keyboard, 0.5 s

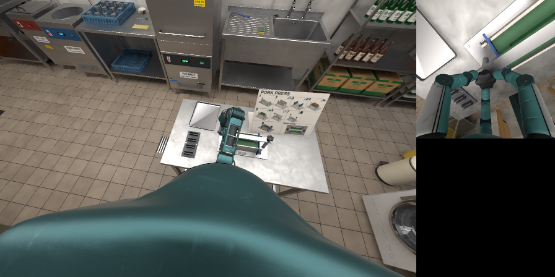R 104 722 452, -1 100 -1, 23 0 -97, 34, tips 0 -24 152, 22 13 152, -22 13 152. Base. Camera 865, 0 88 48, 100 0 0

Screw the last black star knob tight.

> a1 e8 x14 thumb 0 -7 2 index 11 5 5 middle -10 5 4
